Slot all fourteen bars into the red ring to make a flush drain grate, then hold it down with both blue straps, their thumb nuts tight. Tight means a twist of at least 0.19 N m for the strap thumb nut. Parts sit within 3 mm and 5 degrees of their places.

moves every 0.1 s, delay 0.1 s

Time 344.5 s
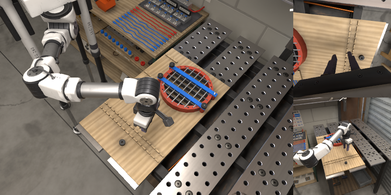C559 R499693335500600500468500405034e410652356

R456508481500466500500
R464517485500471500500
R474526489500478501500
R487527494500488501500
R496521498
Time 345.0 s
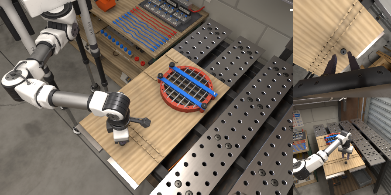C559 R480702326500600500518500402034e395659356

R500511500
hold
hold
R500500500
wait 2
R500504500
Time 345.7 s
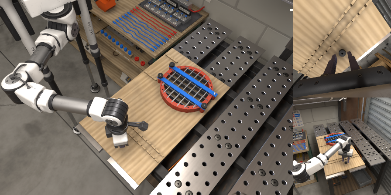C559 R480706326500600500519500402034e395661356

R500508500
R500511500
R500512500
R500510500
R500507500
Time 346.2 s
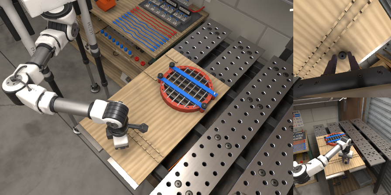C559 R480711326500600500519500402034e394663356

hold
R500501500
hold
hold
R500500500500500500466
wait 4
